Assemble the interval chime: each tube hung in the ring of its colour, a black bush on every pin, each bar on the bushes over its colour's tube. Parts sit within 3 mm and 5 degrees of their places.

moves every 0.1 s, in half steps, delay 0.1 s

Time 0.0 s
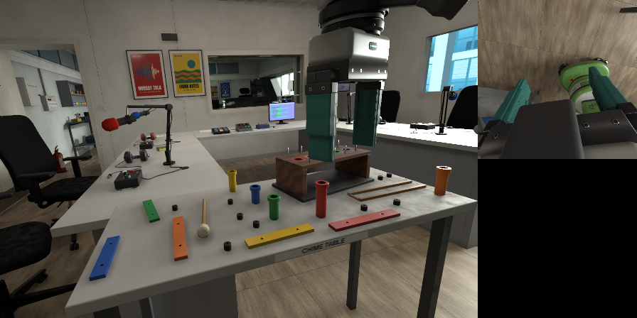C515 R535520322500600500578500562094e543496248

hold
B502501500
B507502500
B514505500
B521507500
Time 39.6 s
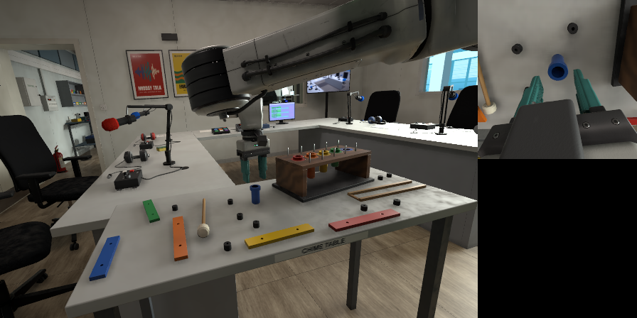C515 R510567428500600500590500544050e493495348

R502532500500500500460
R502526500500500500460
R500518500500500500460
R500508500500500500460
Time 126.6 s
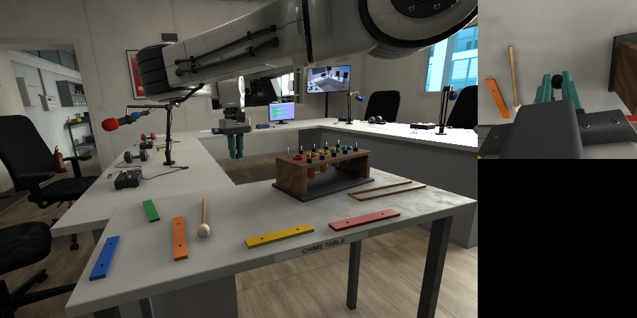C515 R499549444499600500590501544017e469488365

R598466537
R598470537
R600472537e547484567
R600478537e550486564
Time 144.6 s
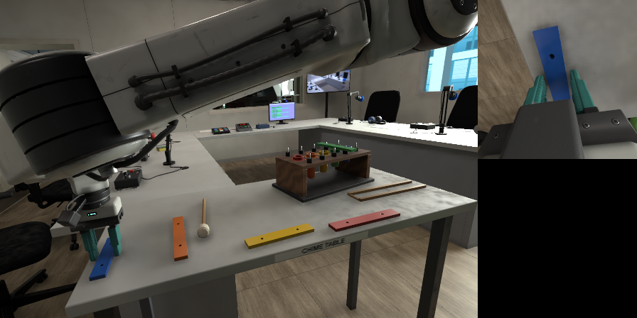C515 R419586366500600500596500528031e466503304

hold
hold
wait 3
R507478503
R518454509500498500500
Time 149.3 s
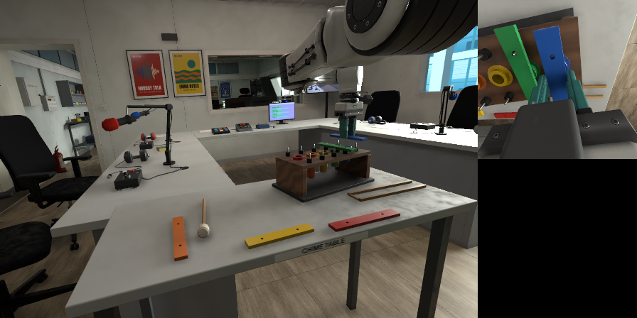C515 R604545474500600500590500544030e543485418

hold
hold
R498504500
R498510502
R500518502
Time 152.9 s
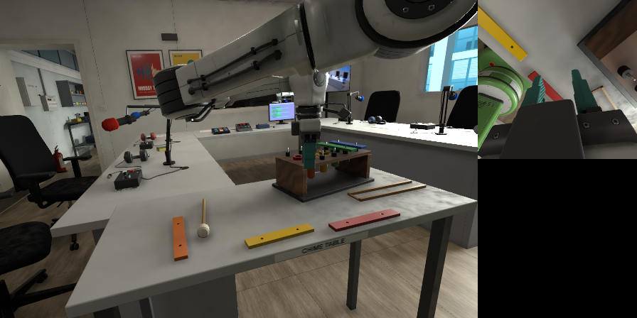C515 R546551405500600501514499599045e472497368

R435538424500468500500e465520376
R438544426500468500500e474520371
R443554431498468500500e485522375
R448560440498470500500e497526383
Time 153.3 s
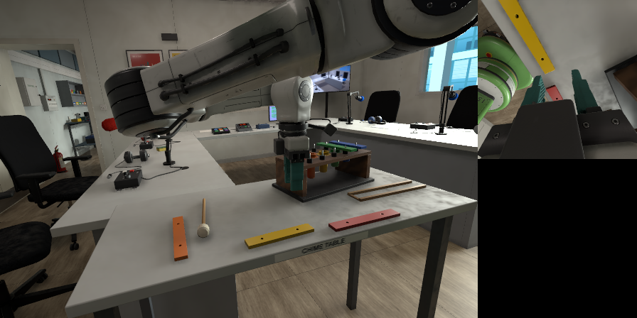C515 R532559389500600501489499599045e464501341

R461562456500474500500e505526408
R475560472500478500500e509524437
R487548484500486500500
R495530493
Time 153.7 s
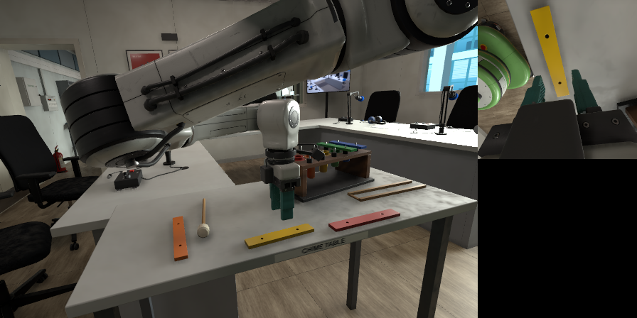C515 R523574378500600500468500595045e465508319

R498514498
hold
hold
hold
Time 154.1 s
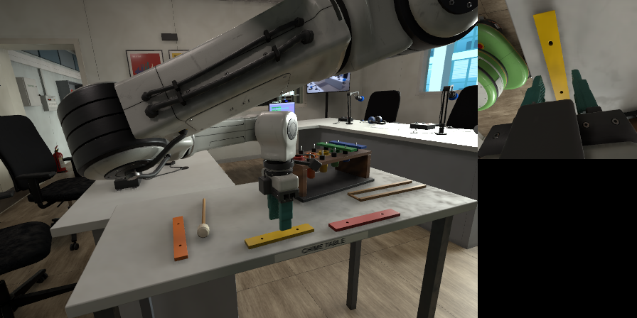C515 R522577378500600501467499595045e466509318

R500512500500498500500
R500526500
R502532498
R502530500500500500460
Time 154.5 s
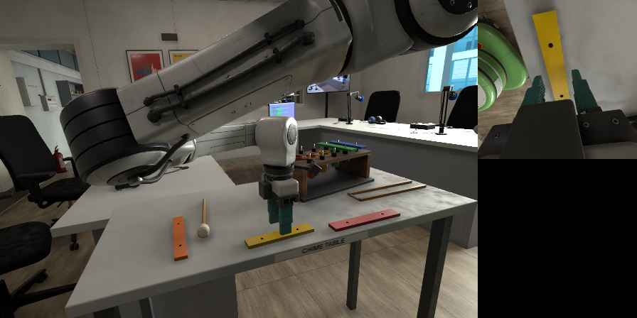C515 R522581378500600501467500594045e466510317

R500524500500500500460
R500516500500500500460
hold
R500502500500500500463
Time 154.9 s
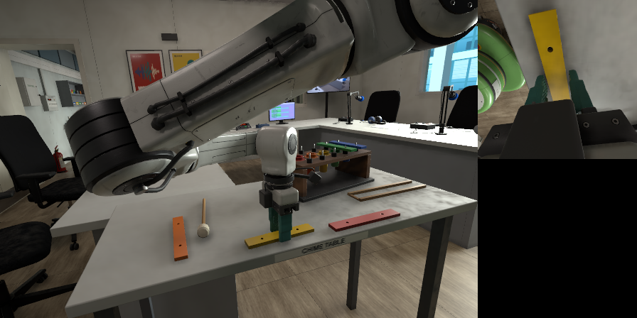C515 R522585378500600500467500594030e468513317

hold
hold
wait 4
R502478502500506500500e494484513
R505454507500514500500e486470525
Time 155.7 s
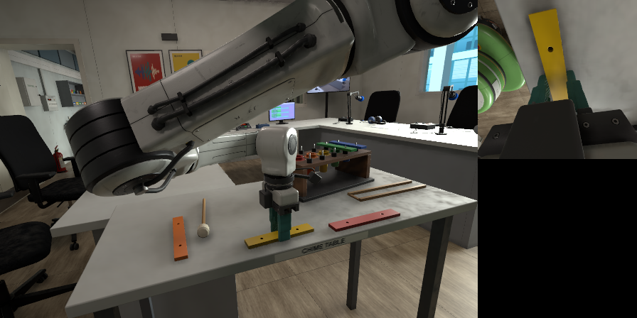C515 R522586378500600501467500594030e468513317

R514428520500524500500e484462546
R522414533500532500500e486458570
R533416549500536500500e489458594
R541424560500538500500
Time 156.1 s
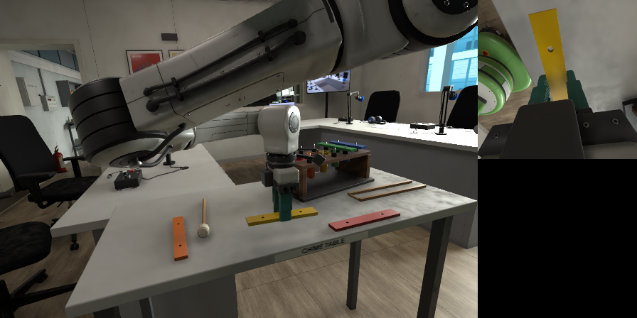C515 R526569383500600501486499599030e464503332

R547434569500538500500
R550442574500538500500
R553450578500538500500e528468617
R553454580500538500500e535464612
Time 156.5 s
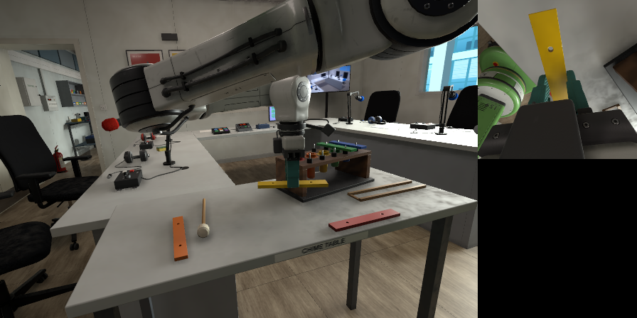C515 R536555399500600500515500599030e467497357

R554458582500538500500e541468604
R556462583502538500500e548472597
R558466585502538500500e551472590
R556468585502536500500
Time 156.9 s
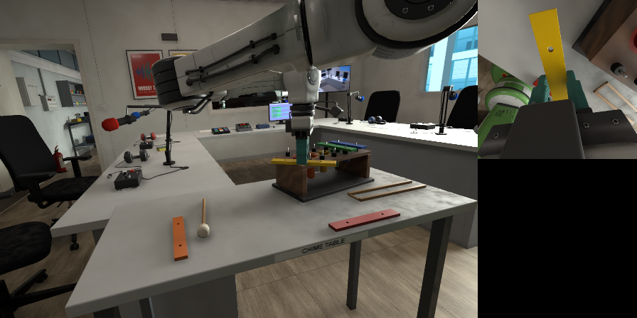C515 R548547417500600500543500590030e477490379

R556470585502536500500
R556474585500538500500
R559476587500538502500
R559480587502538502500e571476564
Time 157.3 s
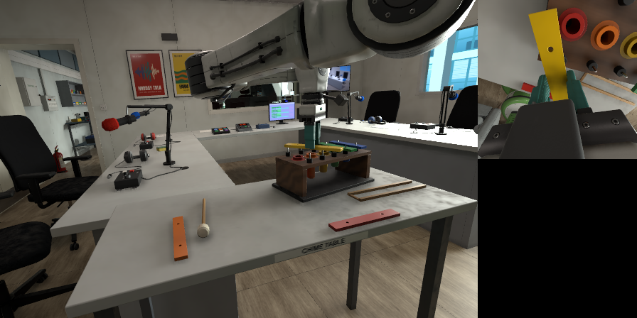C515 R559541433500600499564500577030e488487392

R559486587502538500500e574480558
R556494585502536500500e574490551
R548510575502532500500e569500542
R537526558502528500500e554506531
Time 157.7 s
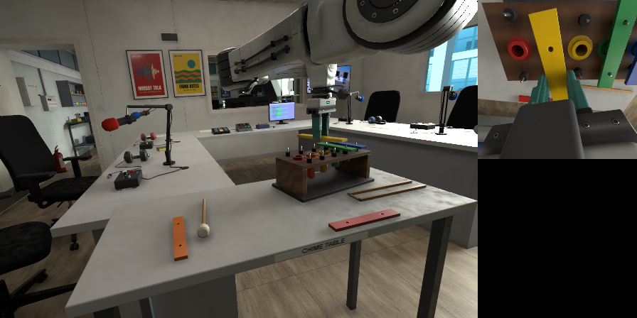C515 R573539454500600500584500554030e508484407

R521530537502518500500
R509526517
R501514504
R500506500500500500500
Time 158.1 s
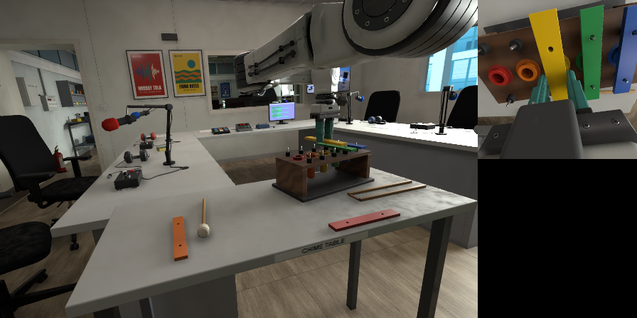C515 R577544461500600500590500544030e512485410

hold
hold
R498504500
R498508500
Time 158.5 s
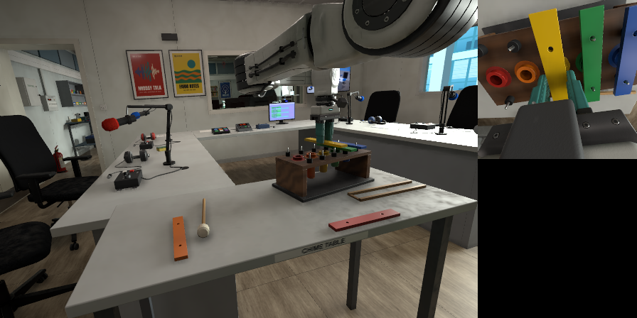C515 R577545461500600500590500544030e512486410

R500516500
R500522500
R500524498
R500518498500500500515
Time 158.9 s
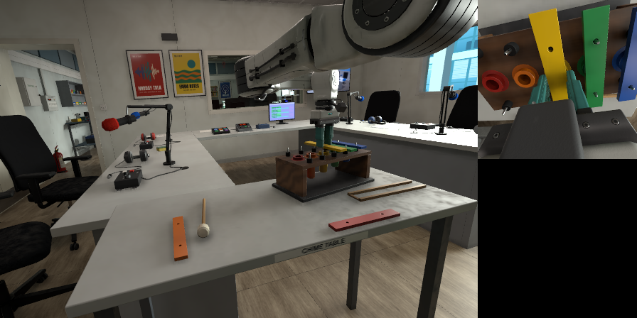C515 R577550461500600500590500544030e513489409

R500510500
R500504500
hold
hold
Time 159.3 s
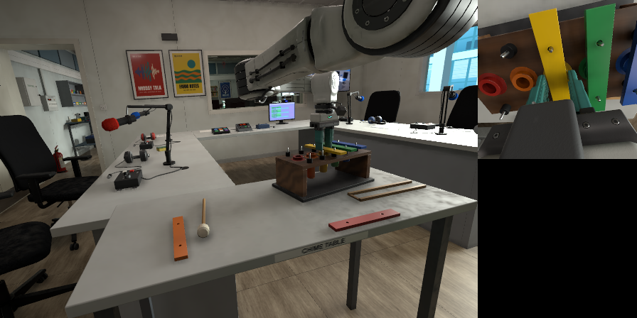C515 R577551461500600500590500544043e513490409

R500500500
hold
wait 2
R495478497
R486458490
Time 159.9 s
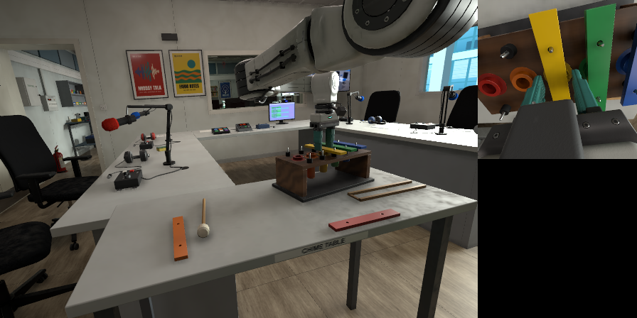C515 R577551461500600500590500544045e512489409

R463448476500502500500e458468481
R440452460
R422466449500502500500
R412484443500504500500
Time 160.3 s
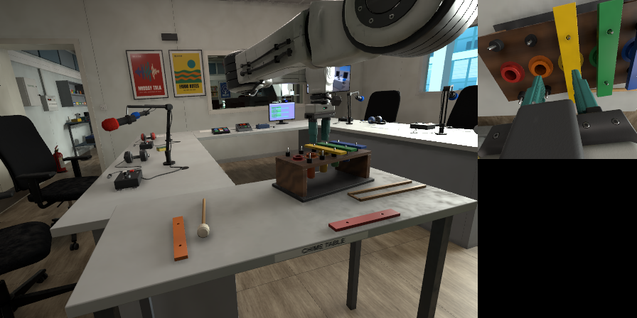C515 R569541456500600500590500543045e504484405

R408496442e419496436
R408504442498504500500e422498429
R408510442e429504426
R410514441500502500500e430508415
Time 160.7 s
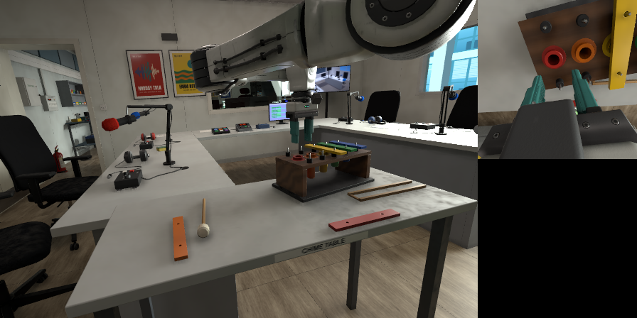C515 R548540442500600501591500540045e482484386

R410518441500504500500e437510414
R410520441e443508411
R410522443498504500500
R410522443
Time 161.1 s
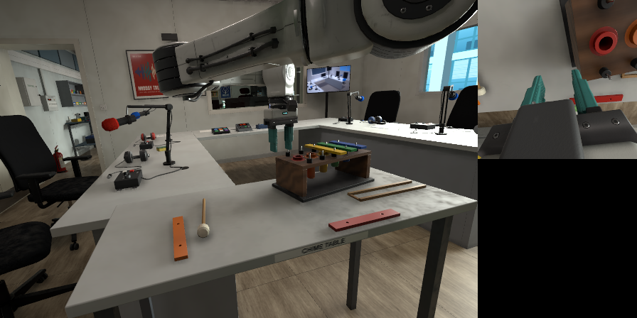C515 R528544429500600501592500539045e469487366

R410522443500502500500
R410522443500504502500e467508400
R412524443e474500403
R412524443498502500500e480502404
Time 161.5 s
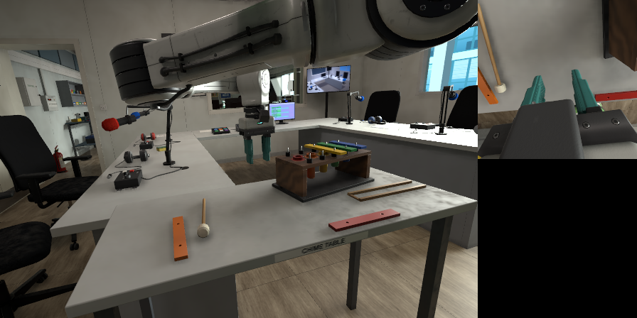C515 R508549417500600501593500536045e462489345

R410524443498504500500e487506405
R410526443e494508410
R413528445500502500500e499508415
R413532445500504500500e501504418
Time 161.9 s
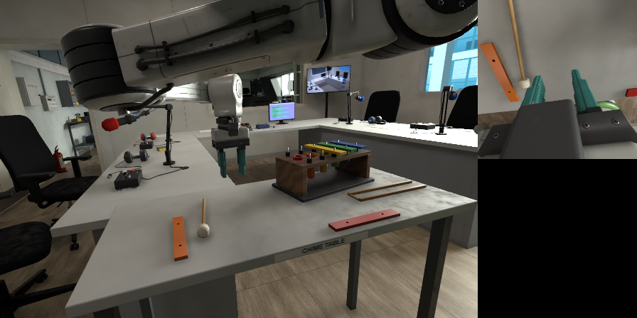C515 R489555404500600500594500534045e461491325

R415534444
R415536446500502502500
R417542448500504500500
R422548449500504500500e511512451
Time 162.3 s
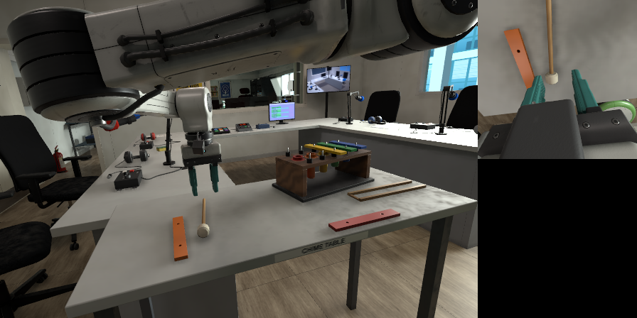C515 R470563392500600500595500531045e463493309

R438552459e510514466
R454550470500502502500e510524478
R472540483e508524488
R488528492e504514497
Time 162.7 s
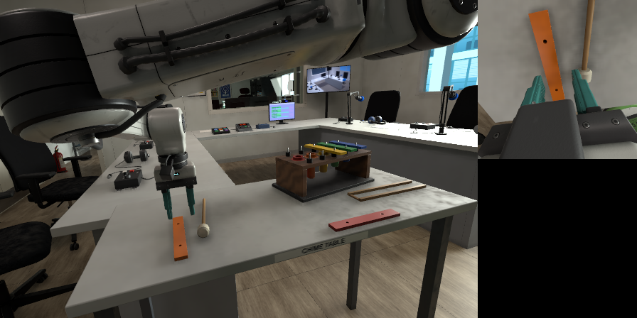C515 R459573385500600500596500530045e464496304

R498514498
hold
hold
hold
R500500500
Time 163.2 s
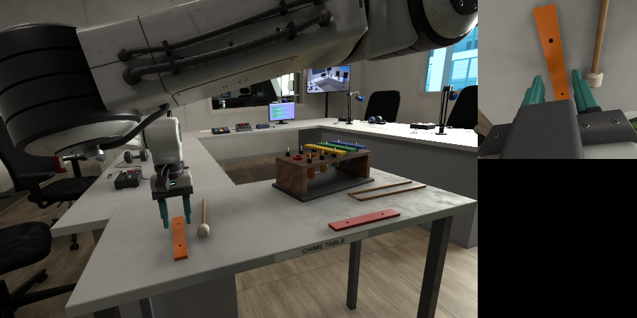C515 R457577384500600500596500529045e465498304

R500506500
R500520500
R500530500
R500532500
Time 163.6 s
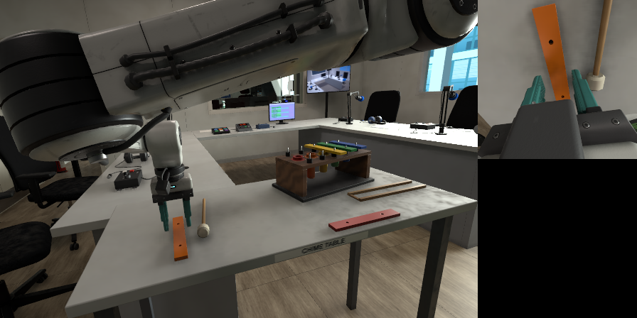C515 R457581384500600500596500530045e465501304

R500528500500500500460
R500522500500500500460
R500512500500500500460
R500504500
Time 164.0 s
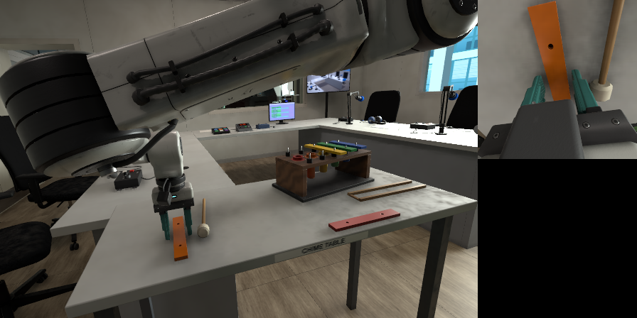C515 R457586384500600500596500530044e466504305

hold
R502500500500500500465
hold
hold
hold
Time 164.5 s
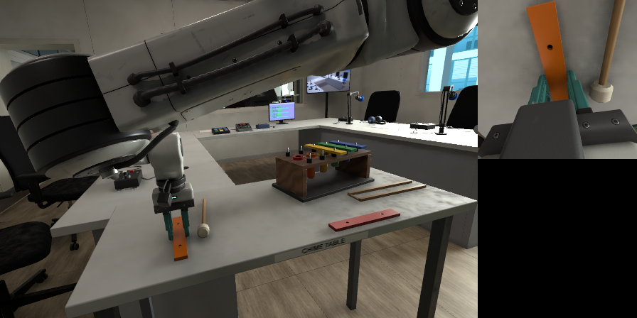C515 R457586384500600500596500530030e466504305

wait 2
R505478503
R514456508
R530438521500498500500e488464512
R550430531500496500500
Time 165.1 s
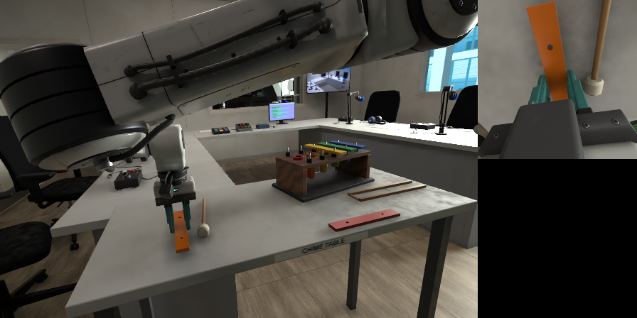C515 R459580385500600500595500530030e466502305

R565430543
R574438547500498500500
R579448553500496498500e488482557
R581452552500496498500e490482567
